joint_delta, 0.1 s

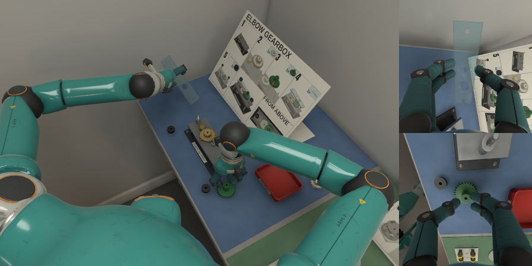R joints 84 46 -73 114 -101 85 -54, 391 -72 59, 0 2 -100, 76 -65 -1, 18, tips 0 -18 146, 12 16 147, -12 17 147. L joints 72 59 -62 102 -152 58 33, 663 204 141, 82 -5 -58, 42 -63 65, 34, tips 0 25 145, 12 -26 146, -12 -26 146. Torso joints 463. Base. Camera -32 -160 895, 54 22 -81, 37 -93 -1

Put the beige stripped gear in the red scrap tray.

R544495531485551536517521t500490500i500512500m500510500 L500500500499500499500485t500479492i500516495m500516495
